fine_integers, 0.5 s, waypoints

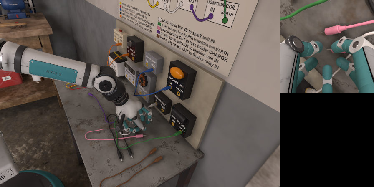R 589 -379 36, 41 -30 -86, 41 91 -12, 34, tips 0 -25 146, 24 -8 146, 14 20 146, -14 20 146, -24 -8 145. Base. Camera 216 -711 553, 59 55 -59, 71 -70 5
58905,-37924,3553,5101,25885,-3015,3363,0,-2529,14604,2371,-784,14574,1432,1985,14562,-1430,2011,14569,-2402,-762,14545,0,0,0

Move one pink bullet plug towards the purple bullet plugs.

59112,-38031,1978,5302,26003,-3596,3604,0,-2629,14704,2471,-784,14673,1532,2085,14662,-1530,2111,14669,-2502,-762,14645,-9,-1,-1
